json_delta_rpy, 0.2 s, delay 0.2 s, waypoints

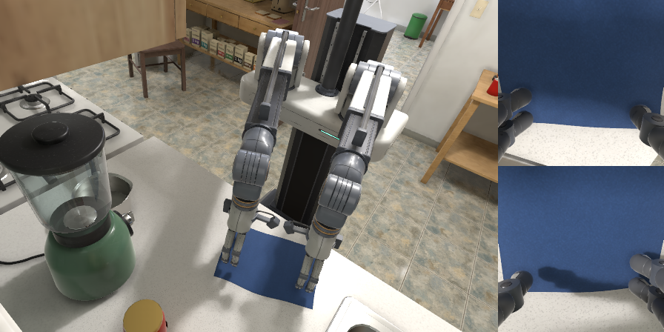R 652 132 35, 2 0 -100, 94 33 2, 86, tips 0 -52 145, 12 51 147, -12 51 147. L 592 299 33, 1 0 -100, -95 -33 -1, 86, tips 0 52 145, 12 -51 147, -12 -51 147. Camera 1057 372 688, -65 -39 -65, -60 79 12

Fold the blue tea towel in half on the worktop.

{"right": {"position": {"x": 0.0, "y": 0.0, "z": -18.0}, "rotation": {"roll": 0.1, "pitch": 0.5, "yaw": 0.8}, "thumb": {"thumb_x": 0.0, "thumb_y": -0.3, "thumb_z": 0.0}, "index": {"index_x": 0.0, "index_y": 0.4, "index_z": 0.0}, "middle": {"middle_x": 0.0, "middle_y": 0.4, "middle_z": 0.0}}, "left": {"position": {"x": 0.0, "y": 0.0, "z": -16.0}, "rotation": {"roll": 0.0, "pitch": 0.1, "yaw": -0.2}, "thumb": {"thumb_x": 0.0, "thumb_y": 0.3, "thumb_z": 0.0}, "index": {"index_x": 0.0, "index_y": 0.0, "index_z": -1.0}, "middle": {"middle_x": 0.0, "middle_y": -0.4, "middle_z": 0.0}}}
